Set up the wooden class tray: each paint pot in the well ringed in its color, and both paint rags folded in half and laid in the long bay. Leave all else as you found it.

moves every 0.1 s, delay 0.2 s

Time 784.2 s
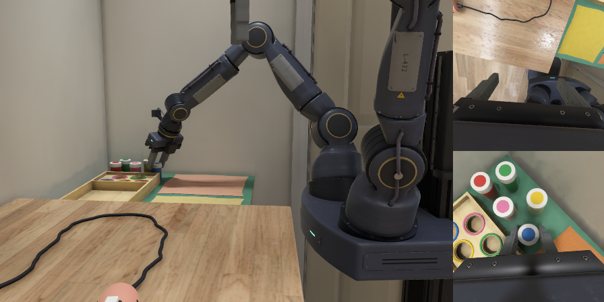C510 R441581624463586534569500573037e524481599 L506491459500600500494500600110e577464448

R492467492500500500504
R482469484e500500499
R470481474
R462491468
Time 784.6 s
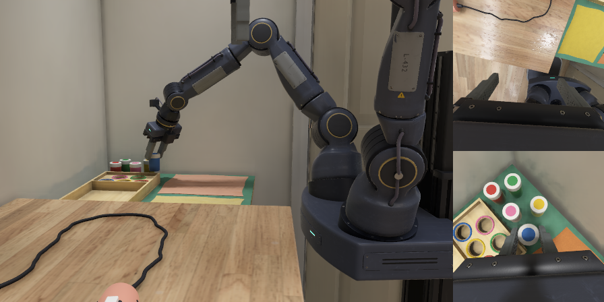C510 R439572622464587534569500573037e527479599 L506491459500600500494500600110e577464448

R459499464
R458499464
R459499464
R460500465
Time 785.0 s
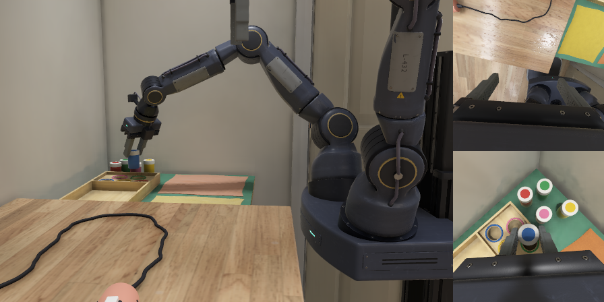C510 R424569609464587534569499573037e519485594 L506491459500600500494500600110e577464448

R469506472
R480512482 L501500500
R491509492
hold
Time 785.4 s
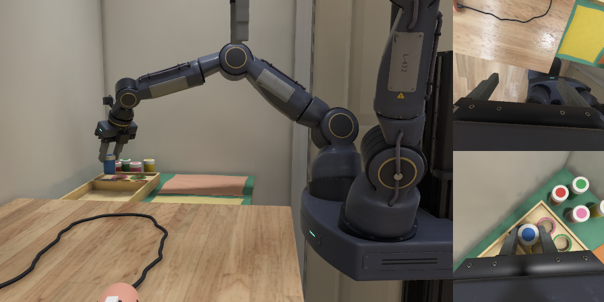C510 R410571596464587535569499573037e507497585 L506491459500600500494500600110e577464448

hold
hold
hold
R501504501
R501510501
